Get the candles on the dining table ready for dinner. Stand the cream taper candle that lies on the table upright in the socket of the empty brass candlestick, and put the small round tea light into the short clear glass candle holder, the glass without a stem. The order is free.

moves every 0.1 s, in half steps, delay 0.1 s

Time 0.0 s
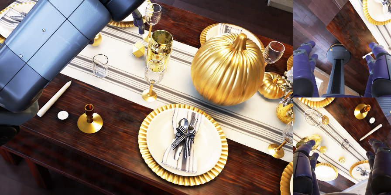C552 R490655434500600500409500458151t522413676i522587676m478587676r478413676e496548336 L346640425500600500591500542151t522588676i522412676m478412676r478588676e286607344

hold
L500498500
L500496500
Re502494504 L500492500e500492500
Re503488505 L500488500e500486500
Re504486507 L499484498e499482498
R499502498e504486507 L499482498e499482498
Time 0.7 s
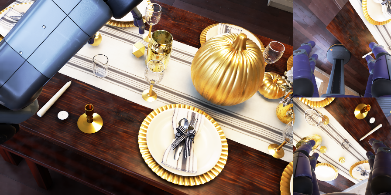C552 R490655435500600500409500458151t522413676i522587676m478587676r478413676e496546337 L346638425500600500591500542151t522588676i522412676m478412676r478588676e286605344

Re502482508 L500476500e500478500
Re503480510 L500472500e500474500
Re506478511 L500470500e500470500
Re507476512 L500468500e500466500
Re506474515 L499466498e500464500
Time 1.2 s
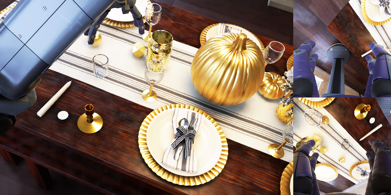C552 R490655434500600500409500458151t522413676i522587676m478587676r478413676e497541339 L346631425500600500591500542151t522588676i522412676m478412676r478588676e286599344

R500502500e506472515 L499462498e500462500
Re507472517 L498460501e500462500
Re507472517 L498458501e500460500
Re506472515 L500458500e500458500
Re506472515 L500456500e500458500
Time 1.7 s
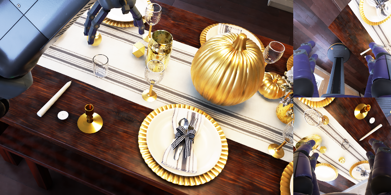C552 R490655435500600500409500458151t522413676i522587676m478587676r478413676e499534344 L345621425500600500591500542151t522588676i522412676m478412676r478588676e286588344

Re507472517 L499456498e500458500
Re505472518 L499454498e500456500
Re505474518 L500456500e500458500
Re507476517 L500456500e501458502
Re507476517 L500456500e500458500
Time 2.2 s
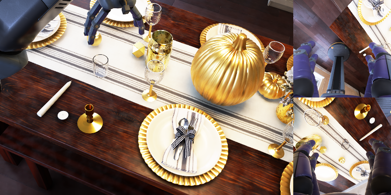C552 R490655434500600500409500458151t522413676i522587676m478587676r478413676e501527349 L345608425500600500591500542151t522588676i522412676m478412676r478588676e286576344

Re505476518 L500456500e500458500
Re505476518 L500458500e500460500
Re505476518 L499462498e500460500
Re505478518 L499464498e499462498
R502498499e507480517 L500466500e500464500
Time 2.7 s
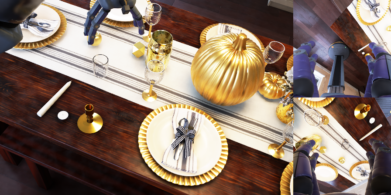C552 R490655435500600500409500458151t522413676i522587676m478587676r478413676e502520354 L345597425500600500591500542151t522588676i522412676m478412676r478588676e286565344

Re507480517 L500468500e497464499
Re504482516 L500472500e497468499
Re502486512 L499476498e500474500
Re502490508 L499478498e500480500
Re503492505 L500480500e500482500
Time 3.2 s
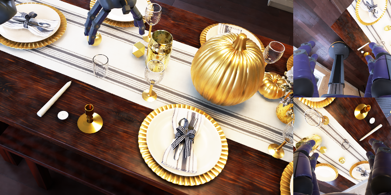C552 R490655434500600500409500458151t522413676i522587676m478587676r478413676e504516359 L346588425500600500591500542151t522588676i522412676m478412676r478588676e286556344

R499498498 L500486500e500484500
L500490500
hold
L499496498
hold
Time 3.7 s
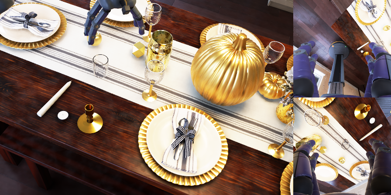C552 R490655434500600500409500458151t522413676i522587676m478587676r478413676e504514360 L346585425500600500591500542151t522588676i522412676m478412676r478588676e286552344

hold
hold
Re509506495
Re521518488
Re525524484 L500500500
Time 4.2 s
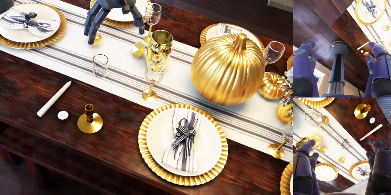C552 R490655434500600500409500458151t522413676i522587676m478587676r478413676e505515359 L345585425500600500591500542151t522588676i522412676m478412676r478588676e286552344

Re524526482
Re524526482
Re523526483
Re523528483
hold
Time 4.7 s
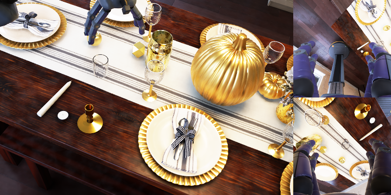C552 R490655434500600500409500458151t522413676i522587676m478587676r478413676e512522355 L346585425500600500591500542151t522588676i522412676m478412676r478588676e286552344

Re507510496
hold
hold
hold
hold
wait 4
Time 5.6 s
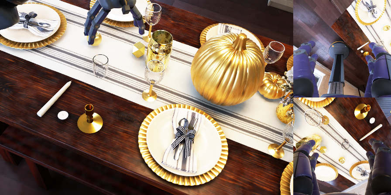C552 R490655434500600500409500458151t522413676i522587676m478587676r478413676e514525353 L346585425500600500591500542151t522588676i522412676m478412676r478588676e286552344

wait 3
Rt500501500i500499500m500499500r500501500
R498502496t500509500i500491500m500491500r500509500
R494506494t500512500i500488500m500488500r500512500
R490510490t500511500i500489500m500489500r500511500
R486512487t500508499i500490499m500490499r500511499
R483516486t500505500i500489500m500489500r500511500
R481518485t500505500i500489500m500489500r500511500
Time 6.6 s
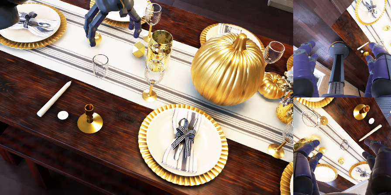C552 R488657432500600500409500458127t522427676i522573676m478573676r478427676e514525353 L346585425500600500591500542151t522588676i522412676m478412676r478588676e286552344

R479520482t500506500i500488500m500488500r500512500
R475524479t500508500i500489500m500489500r500511500
R471528477t500508500i500489500m500489500r500511500
R469530473t500509500i500488500m500488500r500512500
R469532472t500509500i500488497m500488497r500512496
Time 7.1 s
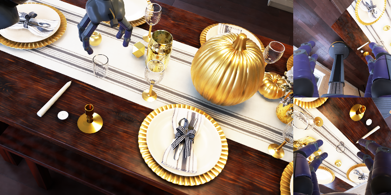C552 R482663427500600500409500458099t522437676i522555676m478555676r478445676e513526355 L346585425500600500591500542151t522588676i522412676m478412676r478588676e286552344

R467532473t500509500i500488491m500488491r500512490
R467532473t500509500i500488483m500488483r500512483
R467532473t500510498i500488483m500488483r500511484
R468532470t500512491i500491489m500491489r500509490
R466532471t500512485i500497496m500497496r500503496
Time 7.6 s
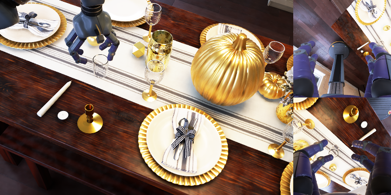C552 R473672420500600500409500458064t522452676i522535660m478535660r478465660e513529359 L346585425500600500591500542151t522588676i522412676m478412676r478588676e286552344

R467532473t500512483i500498499m500498499r500502499
R467532473t500511492i500497499m500497499r500504499
R468534470t500509502i500486495m500486495r500514495
R467534473t500497503i500499500m500499500r500501500
R467532473t500497496i500503501m500503501r500497501
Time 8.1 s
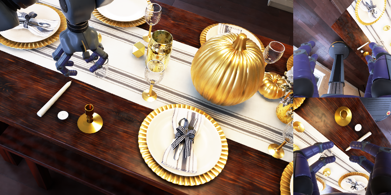C552 R464682412500600500409500458037t522471660i522527655m478527655r478474655e514536362 L346585425500600500591500542151t522588676i522412676m478412676r478588676e286552344

R469532472t500499494
R469534472
R469536473t500503499i500493497m500493497r500506497
R471538477t500508497i500483493m500483493r500516493
R472538479t500502499i500499500m500499500r500500501
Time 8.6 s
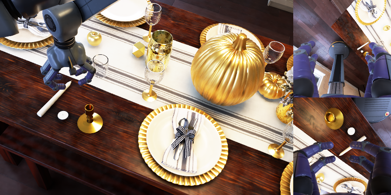C552 R455691404500600500409500458039t522470656i522528655m478528655r478472655e516548363 L345585425500600500591500542151t522588676i522412676m478412676r478588676e286552344

R478538480t500498500i500507503m500507503r500493503
R481536483
R485532485t500498501i500506502m500506502
R487530489
R491530491
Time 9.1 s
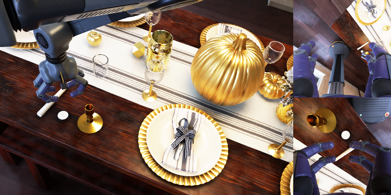C552 R450702399500600500409500458039t522470656i522528656m478528656r478471656e517563361 L346585425500600500591500542151t522588676i522412676m478412676r478588676e286552344

R492530493
R493530495
R495528496
R498524496
R499520498
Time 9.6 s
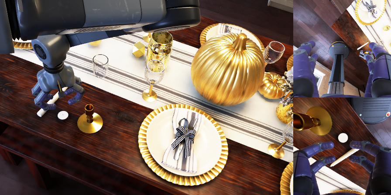C552 R448710398500600500409500458040t522470656i522529656m478529656r478471656e517573359 L346585425500600500591500542151t522588676i522412676m478412676r478588676e286552344

R500514500
R500510500
hold
hold
hold
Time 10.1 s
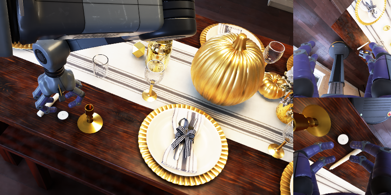C552 R448714398500600500409500458040t522470656i522529656m478529656r478471656e517577358 L346585425500600500591500542151t522588676i522412676m478412676r478588676e286552344

R497508499t500510500i500491500m500491500r500508500
R497516499t500513500i500488500m500488500r500512500
R496520500i500488500m500488500r500512500
R496522502499500498500t500501498i500494497m500494497r500506497
R498522501t500496500i500497500m500497500r500502500
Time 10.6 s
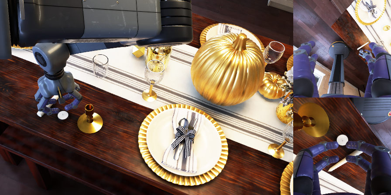C552 R447717398500600500409500458016t522483656i522518656m478518656r478482656e516581357 L346585425500600500591500542151t522588676i522412676m478412676r478588676e286552344

R497518499t500499500r500501500
R497516499t500503501r500501502
R500514500t500505500i500495500m500495500r500504500
R500514500t500505500i500495500m500495500r500505500
R500512500t500505500i500495500m500495500r500505500
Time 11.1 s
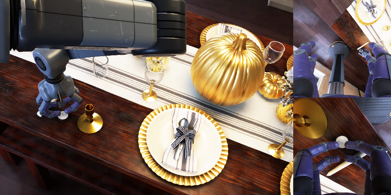C552 R447722398501600500409500458011t522484656i522514656m478514656r478485656e515586356 L346585425500600500591500542151t522588676i522412676m478412676r478588676e286552344

R500508500t500504500i500495500m500495500r500505500
Rt500504500i500495500m500495500r500505500
Rt500504500i500495500m500495500r500505500
Rt500504500r500504500
Rt500504497i500492495m500492495r500507496
R499498498t500510492i500482487m500482487r500517488
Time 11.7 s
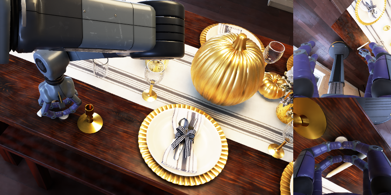C552 R446724398501600500409500458000t522490656i522508657m478508657r478492656e514588356 L345585425500600500591500542151t522588676i522412676m478412676r478588676e286552344

R499488498t500515488i500475480m500476480r500524481
R500474500m500476481
R501462502t500517487i500473479m500475481r500525482
R500458500t500518487
R500462500i500472478m500474480r500526481
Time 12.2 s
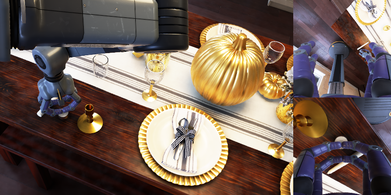C552 R446719398500600500409500458000t522490656i522507656m478506654r478493654e516583357 L346585425500600500591500542151t522588676i522412676m478412676r478588676e286552344

R499472498t500518486i500472477m500473480
R500486500
R500496500
hold
hold
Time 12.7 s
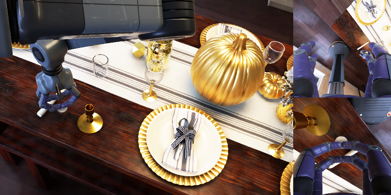C552 R446712398501600500409500458000t522490656i522507656m478506655r478493654e517577358 L346585425500600500591500542151t522588676i522412676m478412676r478588676e286552344

R505490509
R510480522
R517468536
R524460548
R531454565
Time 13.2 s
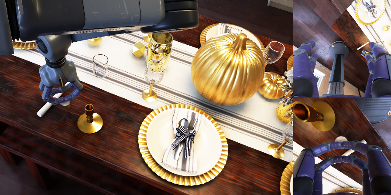C552 R449707404501600500409501458000t522490656i522507656m478506655r478493655e517574359 L346585425500600500591500542151t522588676i522412676m478412676r478588676e286552344

R538452577
R544460590
R546470593
R547482595
R548492597501500502500
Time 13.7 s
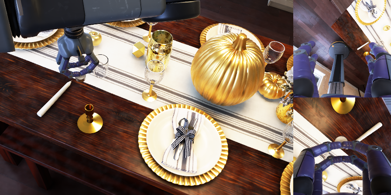C552 R461696427501600500409500458000t522490656i522507656m478506655r478493655e517569361 L345585425500600500591500542151t522588676i522412676m478412676r478588676e286552344

R546498593
R545500591
R538504577
R529508562
R520512541
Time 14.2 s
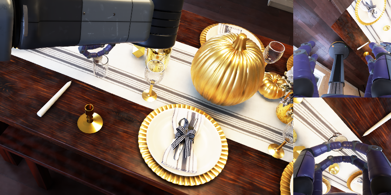C552 R472697451499600499409498458000t522490656i522507656m478506655r478493655e512585363 L346585425500600500591500542151t522588676i522412676m478412676r478588676e286552344

R511516524
R506510511
hold
hold
hold
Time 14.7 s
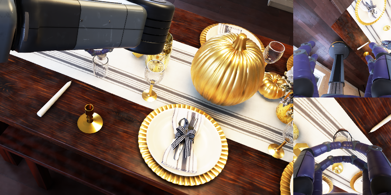C552 R475699456500600499409499458000t522490656i522507656m478506655r478493655e508590365 L346585425500600500591500542151t522588676i522412676m478412676r478588676e286552344

R497510499
R496520500
R496524500
R500520500
R499520498
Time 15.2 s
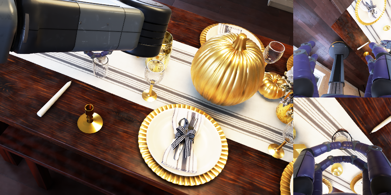C552 R474703456500600500409500458000t522490656i522507656m478506655r478493655e507593365 L345585425500600500591500542151t522588676i522412676m478412676r478588676e286552344

R499520498
R502518499
R500516500
hold
R500502500t500514490i500477483m500479485r500521486
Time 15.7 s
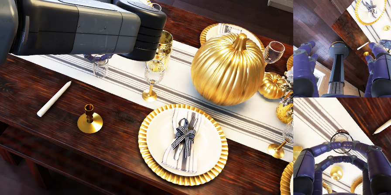C552 R474708456500600499409500458000t522490656i522507656m478506655r478493655e505596365 L346585425500600500591500542151t522588676i522412676m478412676r478588676e286552344

Rt500505497i500491495m500492496r500508496
Rt500499500i500501500m500500501r500500501
Rt500498500i500502500m500502500r500498500
Rt500496500i500504500m500502499r500497499
Rt500495500i500505500m500503499r500497499
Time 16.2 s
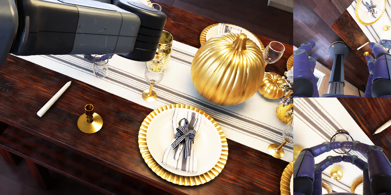C552 R474708456500600500409500458000t522489656i522508656m478508656r478491656e505596365 L346585425500600500591500542151t522588676i522412676m478412676r478588676e286552344

Rt500498499
Rt500499500i500504500
hold
hold
R500488500t500498500i500506500m500504500r500497500
R499474498t500497500i500507500m500506500r500495500
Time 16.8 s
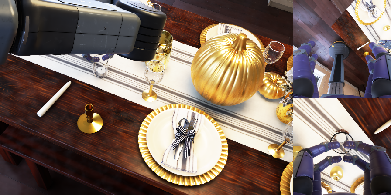C552 R474708456500600500409500458008t522486656i522513656m478511655r478489655e505596365 L346585425500600500591500542151t522588676i522412676m478412676r478588676e286552344

R495456496500504500500t500489500i500512500m500514500r500487501
R489448488500510500500t500486501i500513500m500516500r500484501
R472460465500518500500
R452480442500526500500i500505500
R440498428498532501500t500499500
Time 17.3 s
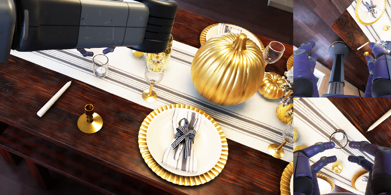C552 R471698452500600501406500465037t522472657i522528656m478527655r478473656e510588364 L346585425500600500591500542151t522588676i522412676m478412676r478588676e286552344

R436506425498534501500t500500499
R436512421498536501500
R437512423498538501500
R435512424498538501500
R436512425500536500500
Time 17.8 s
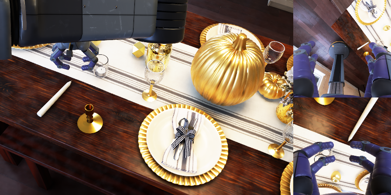C552 R454699431500600500400500498040t522470656i522529656m478529656r478471656e514581361 L345585425500600500591500542151t522588676i522412676m478412676r478588676e286552344

R439518426500536500500
R443528429498534501500
R452536442498532501500
R464542456500528500500
R475548470500522500500
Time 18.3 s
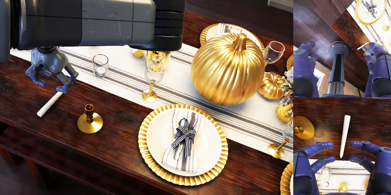C552 R439706412500600500405500531040t522470656i522529656m478529656r478471656e513586359 L345585425500600500591500542151t522588676i522412676m478412676r478588676e286552344

R486550483500518500500
R493538492
R498526496
R500514500500500500500
hold
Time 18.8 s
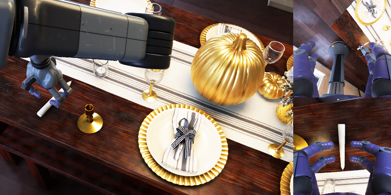C552 R435717408500600500410500544040t522470656i522529656m478529656r478471656e510596357 L346585425500600500591500542151t522588676i522412676m478412676r478588676e286552344

hold
hold
Re501506490
Re500518479
R499500498e500526470
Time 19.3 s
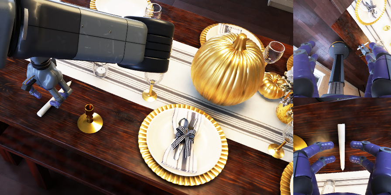C552 R435718408500600500410500544040t522470656i522529656m478529656r478471656e510597356 L345585425500600500591500542151t522588676i522412676m478412676r478588676e286552344

Re498530467
Re497532465
Re493536463
Re491538459
Re489538458
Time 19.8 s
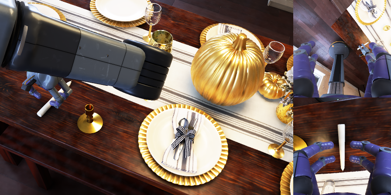C552 R435718408500600500410500544040t522470656i522529656m478529656r478471656e509605347 L345585425500600500591500542151t522588676i522412676m478412676r478588676e286552344

Re484538459
Re480540456
Re478540455
Re475540454
Re472540456
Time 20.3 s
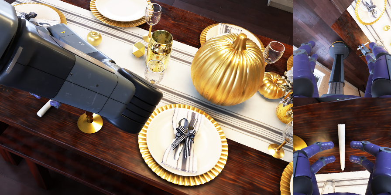C552 R435718408500600500410500544040t522470656i522529656m478529656r478471656e505616335 L346585425500600500591500542151t522588676i522412676m478412676r478588676e286552344

Re467540456
Re464540456
Re461538458
Re457536459
Re453534460
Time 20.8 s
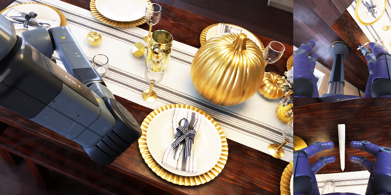C552 R435718408500600500410500544040t522470656i522529656m478529656r478471656e495627323 L345585425500600500591500542151t522588676i522412676m478412676r478588676e286552344

Re451534461
R497500499500500500500e450532463
Re447530465
Re443528467
Re446522472
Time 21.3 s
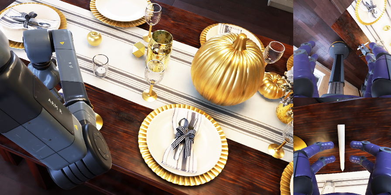C552 R435718408499600500410500544040t522470656i522529656m478529656r478470656e482636313 L345585425500600500591500542151t522588676i522412676m478412676r478588676e286552344

R500500500
hold
hold
hold
hold
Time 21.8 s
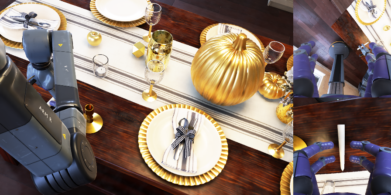C552 R435718408500600500410500544040t522470656i522529656m478529656r478471656e475639309 L346585425500600500591500542151t522588676i522412676m478412676r478588676e286552344

R499510498t500504500i500496500m500497500r500504500
R501522497t500502500i500497499r500503499e509498504
R502526499t500507497i500490495m500490496r500511495e516494509
R503524501t500500499i500497499m500498500r500503499e516494509
R500522500t500505498i500491497m500491497r500509497e516494509
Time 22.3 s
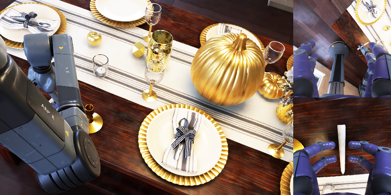C552 R435722407500600500410500544028t522475654i522523653m478523654r478477654e477638311 L345585425500600500591500542151t522588676i522412676m478412676r478588676e286552344

R502522499t500500502i500500503m500500503r500500503e516494509
R500518500t500503502i500498502m500497502r500502502e514494508
R500516500t500503501i500498502m500498502r500502502e514494508
Rt500505501i500496501m500496501r500504501e509496504
Rt500505500i500496500m500495500r500505500
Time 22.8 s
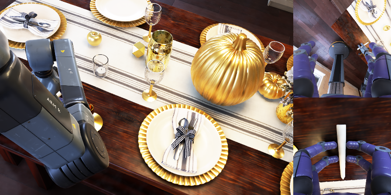C552 R435727408500600500410500544021t522479656i522519655m478520656r478481656e480637314 L345585425500600500591500542151t522588676i522412676m478412676r478588676e286552344

R501500497t500504500i500495500m500495500r500505500
Rt500499500i500499500m500499500r500501500
Rt500504497i500491495m500491495r500509495
R500498500t500510493i500483489m500483489r500517489
R500488500t500515491i500478486m500478485r500522485e520490507
